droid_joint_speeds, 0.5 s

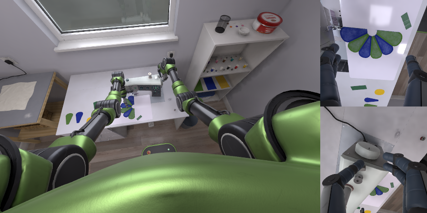R joints -6 37 51 17 -51 153, 742 -125 1011, 0 0 -100, -89 -45 0, 36, tips 0 -27 146, 12 26 146, -12 26 147. L joints 0 39 37 0 -116 0, 600 221 944, 0 0 -100, -100 0 0, 126, tips 0 75 145, 12 -74 147, -12 -74 147. Torso joints 816. Camera 97 -9 1799, 41 -6 -91, -15 -99 0

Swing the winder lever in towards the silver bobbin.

[-0.02, -0.04, 0.06, -0.02, -0.02, 0.03, 0.71, 0.000, 0.000, 0.000, 0.000, 0.000, 0.000, 0.000, 0.000, 0.000, 0.00, 0.00, 0.00, 0.00, 0.00, 0.00, 0.00, 0.000, 0.000, 0.000, 0.000, 0.000, 0.000, 0.000, 0.000, 0.000, 0.000]
